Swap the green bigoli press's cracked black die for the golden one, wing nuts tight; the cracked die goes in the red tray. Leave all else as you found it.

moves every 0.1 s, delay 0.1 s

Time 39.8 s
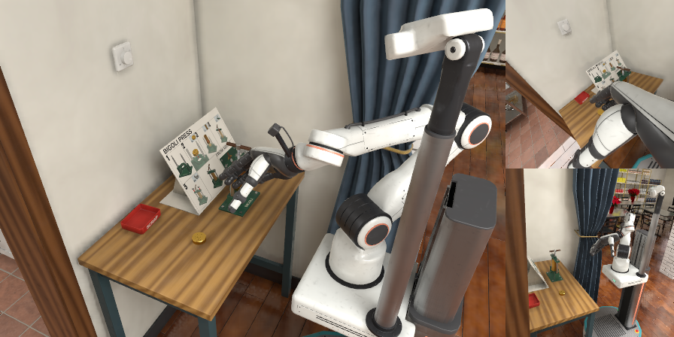C534 R488660463427564477483515597136t521485675i530649677m506649678r482650673l460647646e638624482

B504480513
B502487508
hold
hold
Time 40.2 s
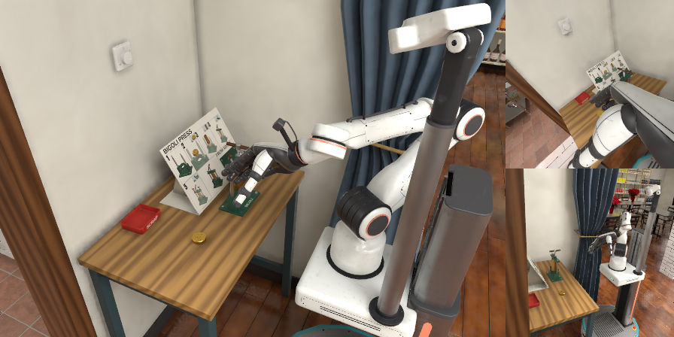C534 R489660466428564475480515597136t521485675i530648677m506649678r482650673l460647646e639624489

hold
hold
hold
hold
Ri498500500m500482499r500493501l500499500
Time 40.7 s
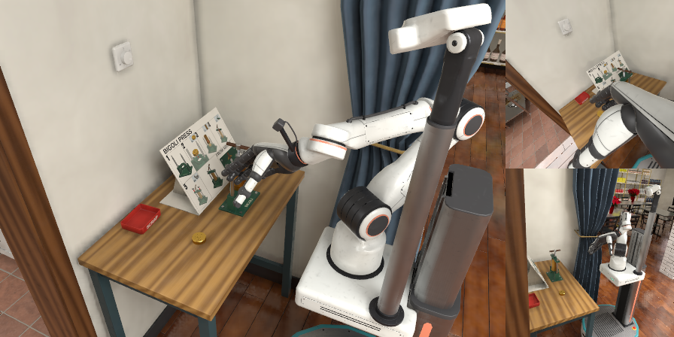C534 R489660465428565475480515597136t521485675i530649677m506649678r482650673l460647646e639624489

Ri495500500m500444486r500461498l502479508
Ri493500499m502421452r502417467l507436502
Ri494500499m503438433r503420431l510413467
Rm503473447r503456428l507437435
